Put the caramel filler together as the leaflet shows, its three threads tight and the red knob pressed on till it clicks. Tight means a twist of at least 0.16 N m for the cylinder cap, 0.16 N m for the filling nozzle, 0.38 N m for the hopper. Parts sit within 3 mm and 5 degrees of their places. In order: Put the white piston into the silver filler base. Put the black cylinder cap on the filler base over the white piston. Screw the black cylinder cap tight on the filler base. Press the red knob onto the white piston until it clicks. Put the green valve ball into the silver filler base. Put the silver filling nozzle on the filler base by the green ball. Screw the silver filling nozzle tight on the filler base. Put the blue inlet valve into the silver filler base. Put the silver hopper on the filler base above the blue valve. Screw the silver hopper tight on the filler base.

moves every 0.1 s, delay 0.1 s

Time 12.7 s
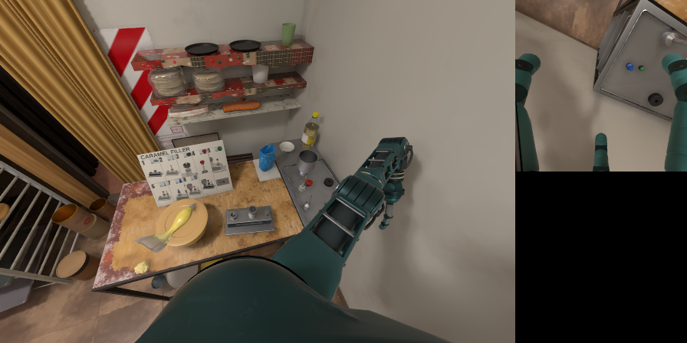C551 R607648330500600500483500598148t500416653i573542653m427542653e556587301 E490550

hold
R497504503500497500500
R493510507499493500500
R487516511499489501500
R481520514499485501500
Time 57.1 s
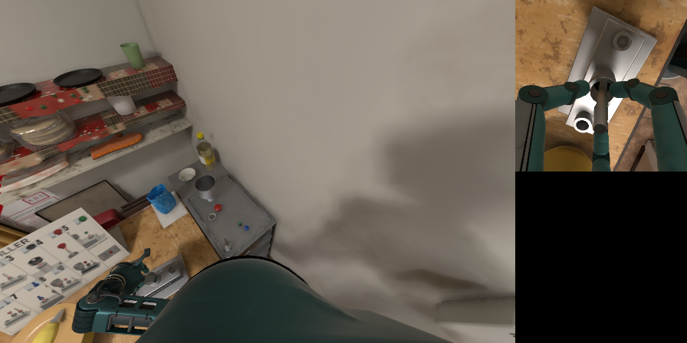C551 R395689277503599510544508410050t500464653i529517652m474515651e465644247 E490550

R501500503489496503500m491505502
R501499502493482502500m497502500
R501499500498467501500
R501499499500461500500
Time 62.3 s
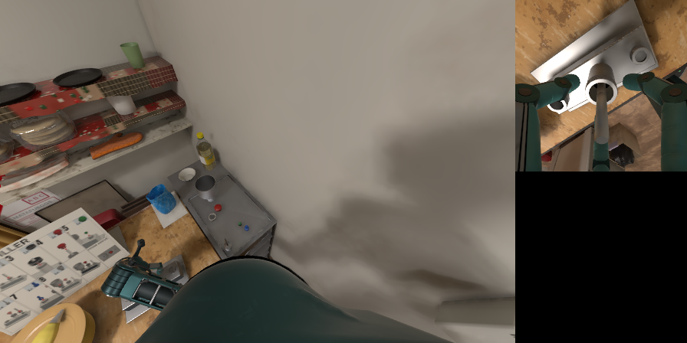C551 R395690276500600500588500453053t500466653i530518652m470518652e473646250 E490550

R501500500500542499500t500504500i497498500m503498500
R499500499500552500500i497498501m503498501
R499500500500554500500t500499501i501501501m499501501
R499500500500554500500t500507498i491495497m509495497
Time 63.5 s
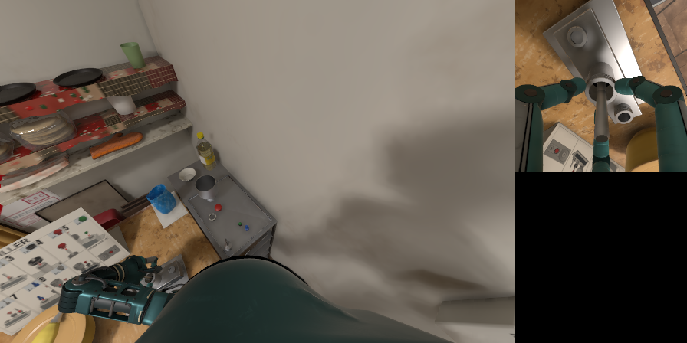C551 R395690277500600500481500402055t500463652i531518652m469518652e457640249 E490550

R502499499500447500500
R501500500500447500500
R500500501500447501500
R499500501500448501500
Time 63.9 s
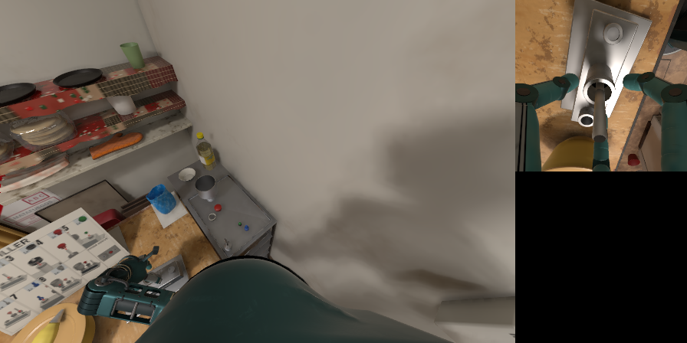C551 R395690277501600500549500413061t500461653i533519652m467519652e468645249 E490550

R500500500500451501500t500503500i498499500m502499500
R500500500500469501500t500509500i493496500m507496500
R500500500500492501500t500503499i497499499m503498499
R501500500500520500500t500508498i490494497m511494497
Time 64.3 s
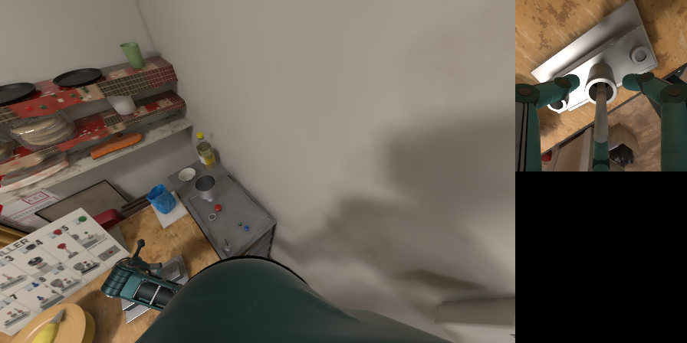C551 R395689276500600500588500453052t500466653i530517652m470517652e473646250 E490550

R501501500500543499500t500504500i497499500m503498500
R500501499500552500500i498499501m502499501
R499500499500554500500t500499500m499501501
R499499500500554500500t500507498i490494497m510494497
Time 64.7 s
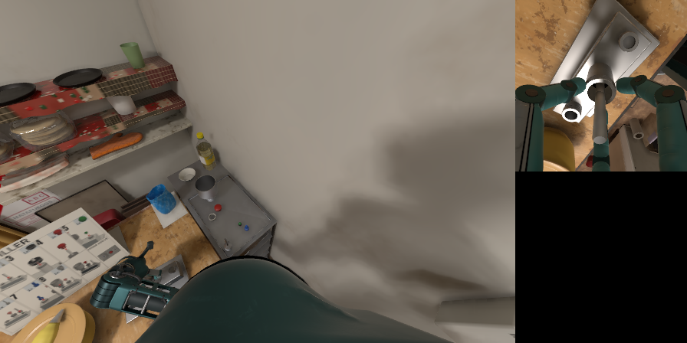C551 R396690276500600500544500410043t500471652i526515652m474515652e466644249 E490550

R499499500500553500500t500501500i499499500m501499500
R499500500500553499500t500503500i496498499m504498499
R500500500500550499500t500504499i496498499m504498499
R500500501500531499500t500501499i499499499m501499499
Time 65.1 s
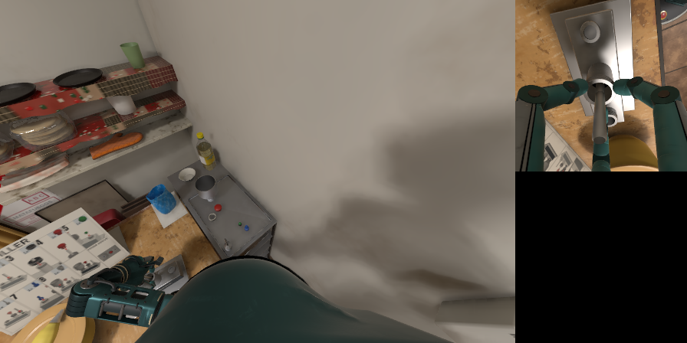C551 R395690276499600500466500406034t500473652i522513651m479512651e453638250 E490550

Rt500492501i507504501m493504501
Rt500486502i514508502m486508502
R500500500500499500500t500487501i513507502m486508502
hold
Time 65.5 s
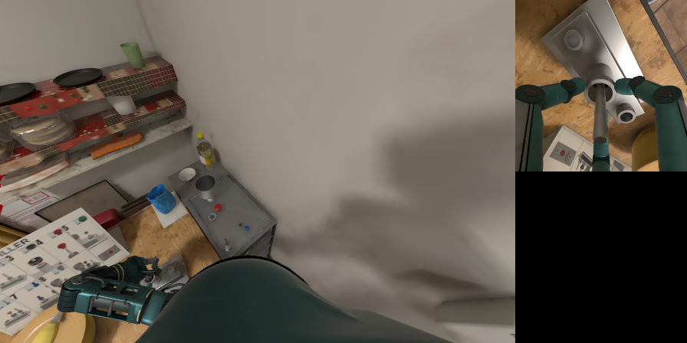C551 R395690277500600500450500414051t500465652i529516652m471516652e452636251 E490550

Rm497502500
hold
hold
R500500501500478500500
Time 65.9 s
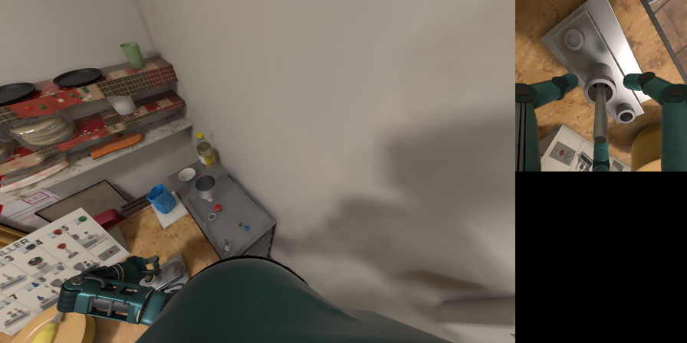C551 R395690277500600500450500413062t500460652i534519652m466520652e452636251 E490550

R500501501500456500500
R501501500500447500500
R501500500500447501500
R502500500500447501500
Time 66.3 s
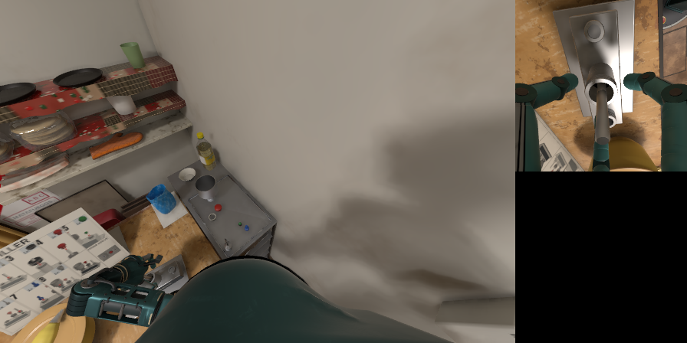C551 R395690277501600500511499401062t500460652i534519652m466520652e463643249 E490550

R501500500500447501500
R500500499500448501500
R500499500500451501500t500502500i498499500m502499500
R500499501501469501500t500508500i493496500m507496500
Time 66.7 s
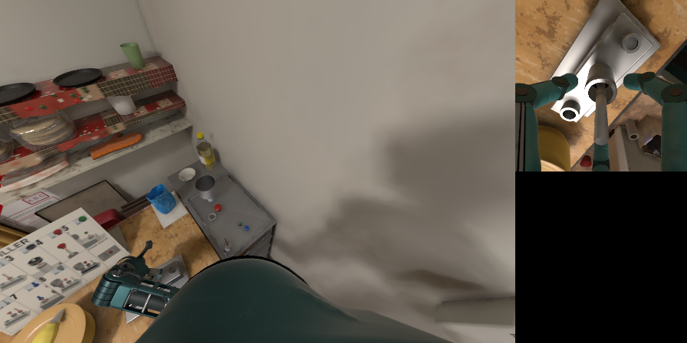C551 R395690276500600500578500438062t500460652i534519652m466520652e472646250 E490550

R500500501500492501500t500506500i497498500m504498500
R500501500499520500500t500505499i493496498m507496498
R500501500500543499500t500501500i498499500m501499500
R500500499500552499500t500504501i496498501m503498501
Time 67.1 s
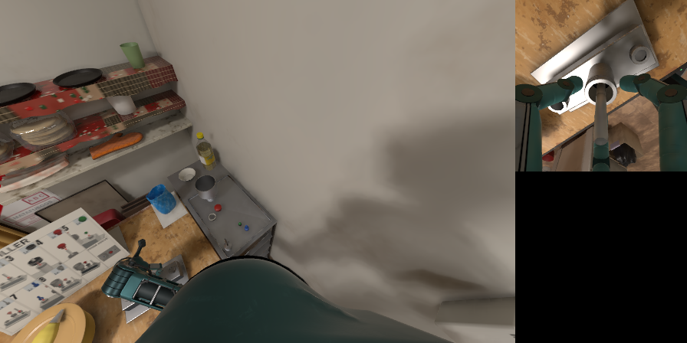C551 R395690276500600500569500428047t500467652i527516651m473516651e470645249 E490550

R500500500500553500500t500503501i498499501m502499501
R500500500501554500500t500504500i497499500m503498500
R500500500501554500500t500507498i490494497m510495497
R499500501500553499500t500501500i499499500m501499500
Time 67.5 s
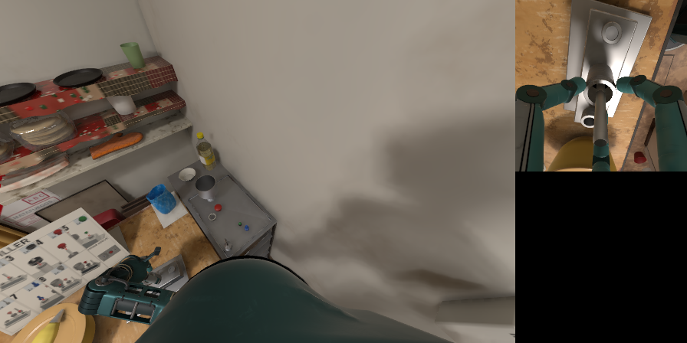C551 R395690276499600500505500400041t500471652i525514652m475515652e460641249 E490550

R499500501500550499500t500502499i498499499m502499499
R500500501500531499500t500497500i503502500m497501500
R500500500500506500500t500492500i507504500m493504500
R500500500500478500500t500489501i510506501m490506501
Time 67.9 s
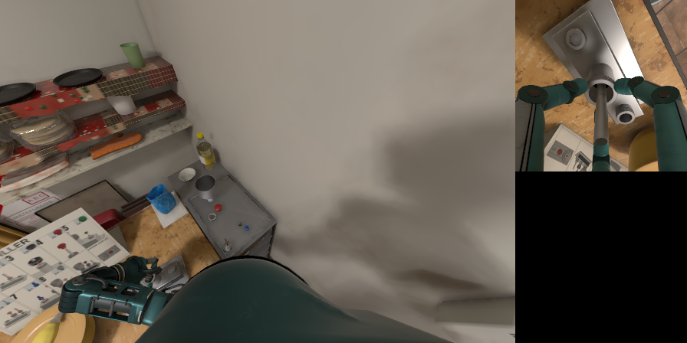C551 R395690277500600500450500413039t500472652i524514652m476514651e452637251 E490550

R500500499500457500500t500491501i509505501m491505501
R501500499500449500500
R501500500500448500500t500498500
R501500501500447500500
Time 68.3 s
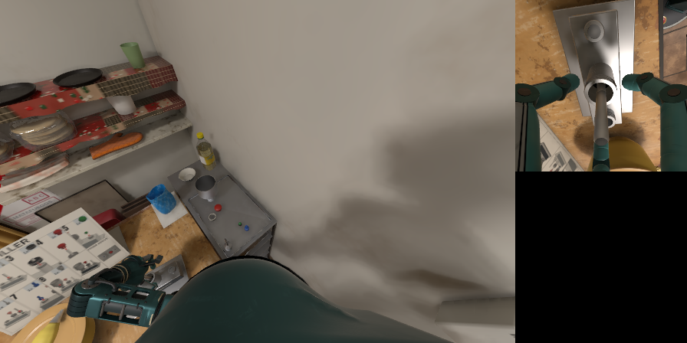C551 R395690276500600500511500401060t500461653i533519653m467519652e463643249 E490550

R501500501500447500500
R501500500500448501500
R501500500500451501500t500503500i497498500m502499500
R500500500500469501500t500509500i492496500m507496500
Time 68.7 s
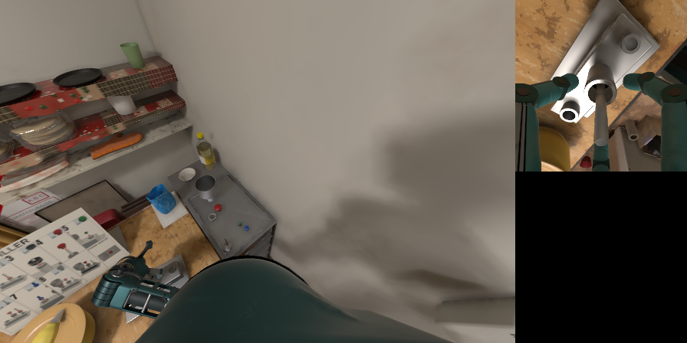C551 R396690276501600500583500445060t500461653i533519653m467519652e472646250 E490550

R500499501500492501500t500502499i497498499m503498499
R501500500500520500500t500508498i489494497m511494497
R500501500500542500500t500504500i497498500m503498500
R499501500500552500500t500503501i497498501m502499501
